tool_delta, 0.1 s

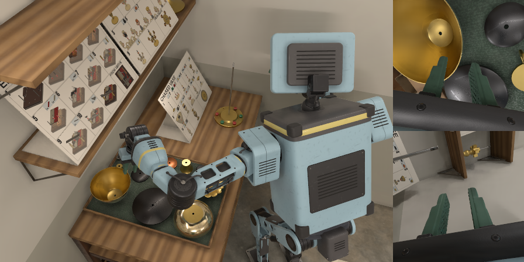R 355 933 1246, -87 -34 37, 31 -94 -13, 29. L -297 1125 802, -27 95 -14, 85 31 43, 32. Base. Camera 1274, -1 74 67, 100 1 0

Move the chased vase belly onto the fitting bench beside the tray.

R500500500 L501500505 B500500500
